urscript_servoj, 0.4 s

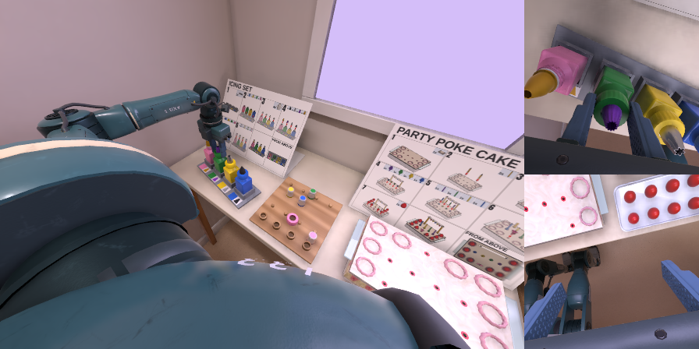R joints 96 87 -70 127 -73 111 -137, 300 -361 293, 0 0 -100, 0 -100 0, 110. L joints 36 79 -38 94 -99 90 -167, 401 497 119, 0 0 -100, 3 -100 0, 36. Torso joints 405. Base. Head 38 46. Camera 93 49 533, 55 43 -72, 62 -79 0
servoj([1.6806, 1.5196, -1.2210, 2.2175, -1.2763, 1.9290, -2.3888]) # right
rq_move(0) # right
servoj([0.6283, 1.3864, -0.6576, 1.6440, -1.7242, 1.5633, -2.9221]) # left
rq_move(171) # left
set_torso([0.405])
set_base([0.000, 0.000, 0.0000])
set_head([0.6638, 0.8043])

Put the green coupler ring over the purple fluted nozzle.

servoj([0.6249, 1.3862, -0.6591, 1.6446, -1.7255, 1.5586, -2.9135]) # left
rq_move(136) # left
set_base([0.000, 0.000, 0.0001])
set_head([0.6616, 0.8040])
